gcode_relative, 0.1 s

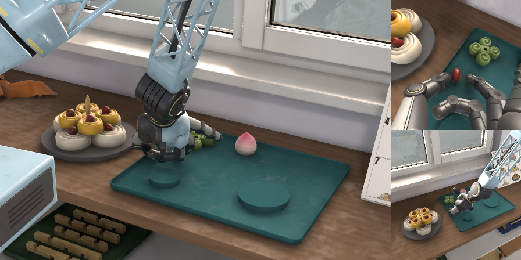R 702 -71 30, 58 23 -78, 38 -93 0, 32, tips 0 -24 176, 30 125 156, 0 31 178, -30 -25 119. Camera -548 -597 716, 85 31 -42, 35 -94 2

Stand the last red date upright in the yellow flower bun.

G91 G1 X0.0 Y0.0 Z0.0 A0.0 B0.0 C0.0 S30.6
M100 (thumb) 0.0 1.0 1.0
M100 (middle) 0.0 -1.6 0.5
